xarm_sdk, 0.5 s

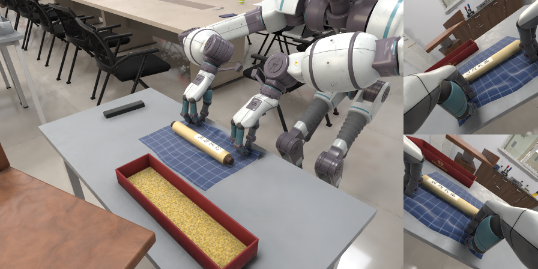R 689 -160 801, 0 0 -100, 100 0 0, 8, tips 22 41 153, 30 68 155, 6 72 154. L 688 60 801, 1 0 -100, -100 0 -1, 11, tips 21 -41 153, 30 -74 155, 6 -72 154. Base. Camera 1303 581 1363, -54 -64 -55, -76 65 -2
right.set_servo_cartesian([689.4, -160.5, 800.6, 179.9, -0.2, 90.2])
right.set_gripper_position(59)
right.move_thumb(21.5, 41.4, 153.2)
right.move_index(30.0, 68.5, 154.9)
right.move_middle(6.1, 71.6, 154.2)
left.set_servo_cartesian([688.1, 60.2, 800.7, -179.7, -0.1, -90.0])
left.set_gripper_position(77)
left.move_thumb(21.3, -41.4, 152.8)
left.move_index(29.5, -73.5, 155.0)
left.move_middle(5.9, -71.7, 154.3)
base.move(0.0, 0.0, 0.0)

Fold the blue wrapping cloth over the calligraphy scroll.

right.set_servo_cartesian([689.7, -160.6, 798.7, 179.9, -0.1, 90.3])
right.set_gripper_position(0)
right.move_thumb(21.6, 50.4, 153.4)
right.move_index(30.0, 60.0, 154.4)
right.move_middle(6.1, 62.6, 154.4)
left.set_servo_cartesian([687.3, 60.6, 797.6, -180.0, 0.0, -90.0])
left.set_gripper_position(0)
left.move_thumb(21.3, -47.0, 152.8)
left.move_index(29.6, -63.9, 154.4)
left.move_middle(5.9, -61.8, 154.4)
base.move(0.1, 0.1, 0.0)
